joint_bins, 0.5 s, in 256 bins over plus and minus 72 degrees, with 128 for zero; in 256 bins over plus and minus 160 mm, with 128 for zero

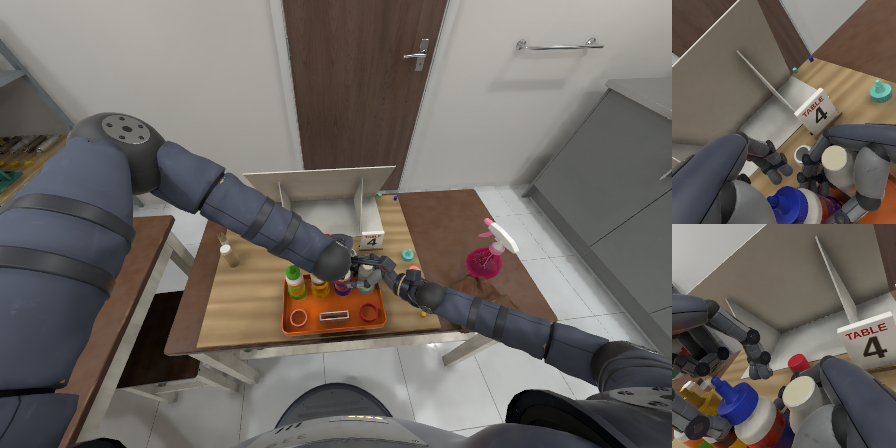R joints 16 48 -60 100 33 5 83, 448 -70 89, 3 93 -35, 100 -3 0, 34, tips 15 16 124, 22 65 126, 4 64 126, -13 58 122, -28 58 109. L joints 98 3 -127 110 41 -64 118, 446 -55 143, 1 -1 -100, -98 21 -1, 47, tips 15 -16 124, 23 -78 126, 7 -77 125, -10 -40 66, -22 -39 60. Torso joints 744. Base. Camera 126 -8 700, 63 -6 -77, -9 -100 0

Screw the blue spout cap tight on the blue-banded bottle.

128 128 128 128 128 128 128 50 129 128 129 128 128 128 129 127 128 128 128 128 128 129 129 89 119 169 98 141 54 166 125 128 128 128 128 128 128 128 128 128 128 128 128 128 128 128 128 128 128 128
